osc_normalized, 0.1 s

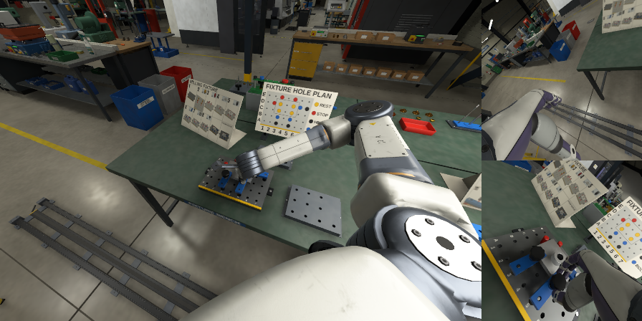R 479 -238 959, -1 1 -100, 89 -46 -1, 27, tips 15 26 124, 23 69 125, 6 67 124, -10 43 56, -22 42 51. L 411 464 1217, 0 0 -100, -100 0 0, 96, tips 15 12 123, 21 -106 124, 4 -106 125, -13 -107 122, -28 -104 102. Base. Head -28 47. Camera 120 -38 1498, 61 -32 -73, -47 -88 0

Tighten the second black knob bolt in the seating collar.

[0.000, 0.000, 0.000, 0.000, 0.005, -0.320, 0.75, 0.000, 0.000, 0.000, 0.000, 0.000, 0.000, 0.000, 0.000, 0.000, 0.000, 0.000, 0.000, 0.000, 0.000, 0.000, 0.000, 0.000, 0.000, 0.000, 0.000, 0.000, -1.00, 0.000, 0.000, 0.000, 0.000, 0.000, 0.000, 0.000, 0.000, 0.000, 0.000, 0.000, 0.000, 0.000, 0.000, 0.000, 0.000, 0.000, 0.000, 0.000, 0.000]
